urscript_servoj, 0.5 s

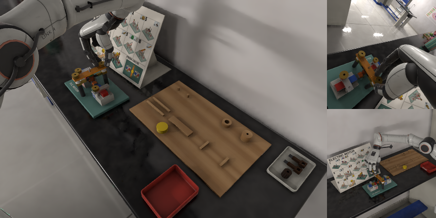R joints -4 50 51 7 102 -132, 724 185 127, -1 4 -100, -14 99 4, 19, tips 21 40 176, 34 80 179, 9 81 179, -14 57 94, -31 55 84. Torso joints 530. Base. Camera 216 -368 606, 60 33 -73, 47 -88 -1
servoj([-0.0652, 0.8653, 0.8860, 0.1280, 1.7858, -2.2972])
rq_move(219)
set_thumb([0.021, 0.040, 0.176])
set_index([0.034, 0.080, 0.179])
set_middle([0.009, 0.081, 0.179])
set_ring([-0.014, 0.057, 0.094])
set_little([-0.031, 0.055, 0.084])
set_torso([0.530])
set_base([0.000, 0.000, 0.0000])

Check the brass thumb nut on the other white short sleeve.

servoj([-0.0638, 0.8656, 0.8855, 0.1265, 1.7864, -2.2983])
rq_move(255)
set_thumb([0.025, 0.078, 0.163])
set_index([0.030, 0.061, 0.171])
set_middle([0.008, 0.064, 0.169])
set_ring([-0.014, 0.057, 0.087])
set_little([-0.029, 0.057, 0.079])
set_base([0.000, 0.000, -0.0002])
